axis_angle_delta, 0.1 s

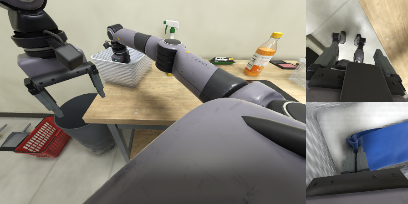R 661 -328 48, 18 -8 -98, 45 -88 16, 7. L 399 -60 162, 0 0 -100, 0 -100 0, 94. Camera 119 -57 351, 53 -50 -68, -68 -73 0

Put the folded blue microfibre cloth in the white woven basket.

right position: 0.1 -0.2 -1.2; rotation: 0.99 -0.04 -0.14 0.4; gripper: 0.4
